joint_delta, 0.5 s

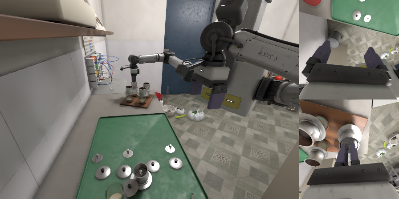R joints 78 123 -79 105 -84 89 -163, 171 -694 965, 0 0 -100, -56 -83 0, 10. L joints 110 25 -80 96 111 -106 45, 475 71 1153, 0 0 -100, -52 -86 0, 94. Torso joints 242. Base. Camera 877 236 1329, -63 -65 -43, -72 69 2

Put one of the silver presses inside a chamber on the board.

R499497480500495479501490 B500500500
